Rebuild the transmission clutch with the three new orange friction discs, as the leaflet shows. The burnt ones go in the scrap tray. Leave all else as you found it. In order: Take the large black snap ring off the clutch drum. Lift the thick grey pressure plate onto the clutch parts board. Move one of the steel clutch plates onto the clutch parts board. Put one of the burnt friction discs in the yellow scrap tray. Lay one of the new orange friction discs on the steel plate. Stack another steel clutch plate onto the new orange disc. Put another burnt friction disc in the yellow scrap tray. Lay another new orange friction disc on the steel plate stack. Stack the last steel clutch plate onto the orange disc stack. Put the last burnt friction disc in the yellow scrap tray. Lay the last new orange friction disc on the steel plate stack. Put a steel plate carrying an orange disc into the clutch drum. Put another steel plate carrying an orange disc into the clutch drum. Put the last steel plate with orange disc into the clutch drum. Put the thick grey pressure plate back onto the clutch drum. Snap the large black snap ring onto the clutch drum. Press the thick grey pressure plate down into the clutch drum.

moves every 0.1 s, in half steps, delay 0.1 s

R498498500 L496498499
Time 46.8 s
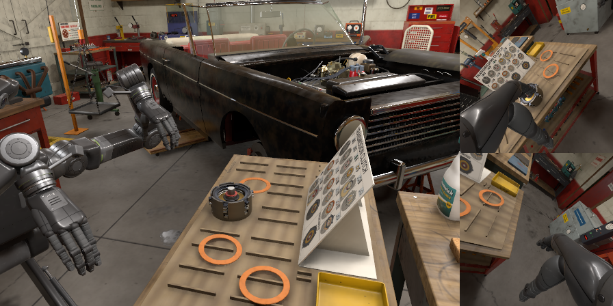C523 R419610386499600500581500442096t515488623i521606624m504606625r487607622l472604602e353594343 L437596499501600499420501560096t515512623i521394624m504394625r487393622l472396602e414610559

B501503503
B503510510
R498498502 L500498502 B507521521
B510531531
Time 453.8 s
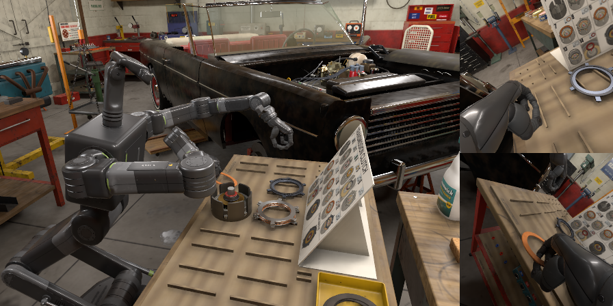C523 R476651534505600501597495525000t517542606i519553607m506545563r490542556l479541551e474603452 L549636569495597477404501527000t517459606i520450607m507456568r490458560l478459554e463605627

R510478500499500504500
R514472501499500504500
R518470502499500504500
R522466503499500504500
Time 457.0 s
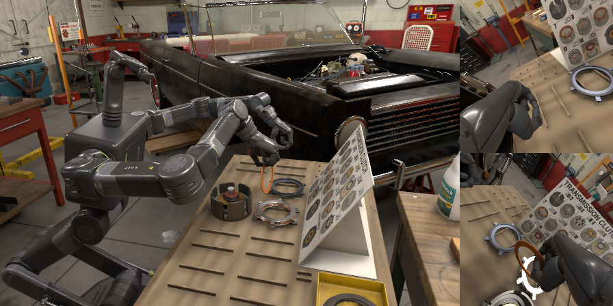C523 R525622496499600500600501502000t517543606i519552607m506545563r489543556l478542551e466593426 L549636569495597477404501527000t517459606i520450607m507456568r490458560l478459554e463604627

R517496428500510498500
R516496430500510500500
R512498429500510500500
R510498430500510500500
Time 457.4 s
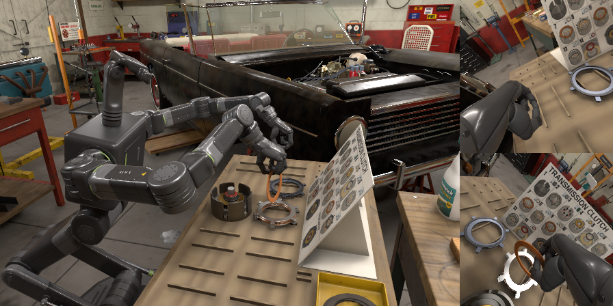C523 R529622482500600500600500495000t517543606i519552607m506545563r489543556l478542551e462594418 L549636569495597477404501527000t517459606i520450607m507456568r490458560l478459554e463604627

R506500430500510500500
R502500431500510500500
R500500430500510500500
R500500430500510500500
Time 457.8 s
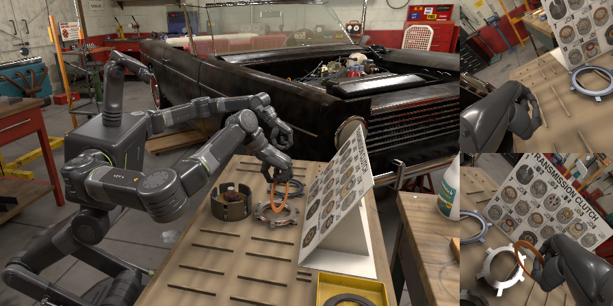C523 R531622468499600500599500488000t517543606i519552607m506545563r489543556l478542551e457595411 L549636569495597477404501527000t517459606i520450607m507456568r490458560l478459554e463604627

R500502430500510500500
R498504430500508500500
R497506432500508500500
R496506436500508500500
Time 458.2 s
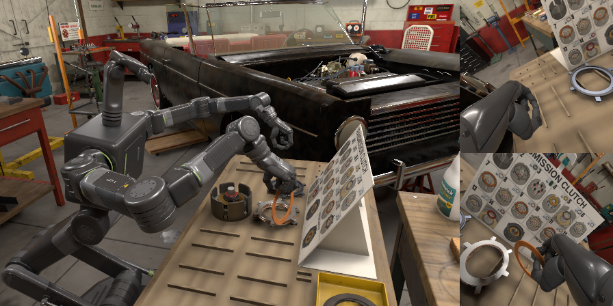C523 R531623454499600500598501481000t517543606i519552607m506545563r489543556l478542551e452596404 L549636569495597477404501527000t517459606i520450607m507456568r490458560l478459554e463604627

R497508442498508500500
R498510448498506500500
R497514458500504500500
R497518467500504498500
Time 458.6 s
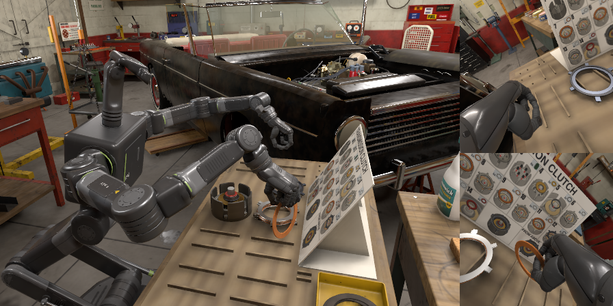C523 R531625442499600499597501476000t517543606i519552607m506545563r489543556l478542551e447598399 L549635569495597477404501527000t517459606i520450607m507456568r490458560l478459554e463604627

R497518477
R497516485
R498510491500500500500
R497508495
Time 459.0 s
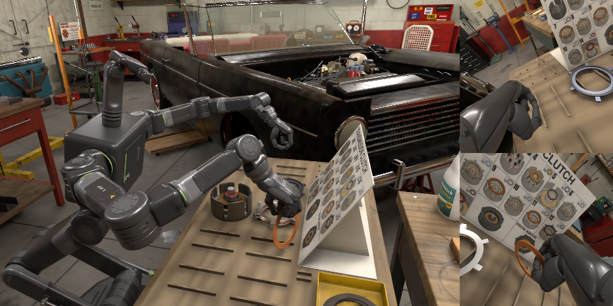C523 R531629436500600499597500474000t517543606i519552607m506545563r489543556l478542551e445600396 L549636569495597477404501527000t517459606i520450607m507456568r490458560l478459554e463604627

R497504497
hold
hold
hold
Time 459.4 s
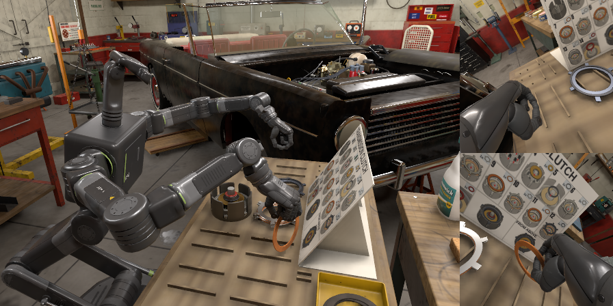C523 R531631436500600499597500474000t517543606i519552607m506545563r489543556l478542551e444601396 L549635569495597477404501527000t517459606i520450607m507456568r490458560l478459554e463604627

hold
hold
hold
R498496502
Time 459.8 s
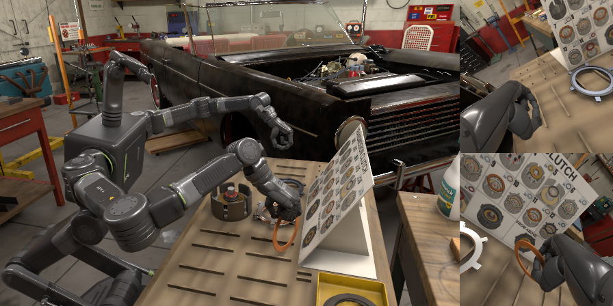C523 R531631436500600499597500474000t517543606i519552607m506545563r489543556l478542551e444601396 L549635569495597477404501527000t517459606i520450607m507456568r490458560l478459554e463604627

hold
hold
hold
R498500500500496500500
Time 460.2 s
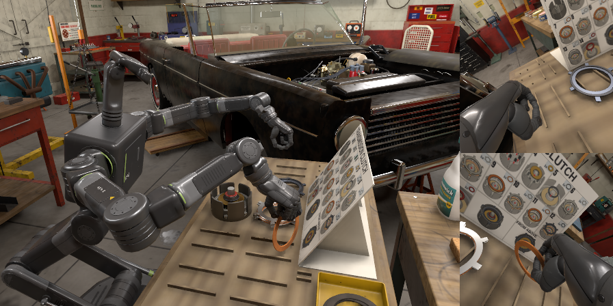C523 R531630436500600499597500474000t517543606i519552607m506545563r489543556l478542551e444600396 L549636569495597477404501527000t517459606i520450607m507456568r490458560l478459554e463604627

R498502500500492500500
R496504499500486500500
R496506499500480500500
R496510499500476500500
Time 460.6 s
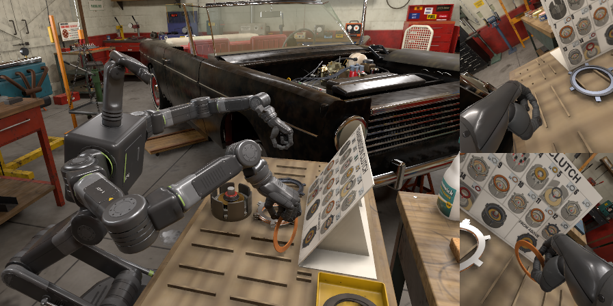C523 R531631436499600499598500481000t517543606i519552607m506545563r489543556l478542551e443601396 L549636569495597477404501527000t517459606i520450607m507456568r490458560l478459554e463604627

R496510499502474498500
R494510501502476498500
R492510500500480500500
R485508503500490500500
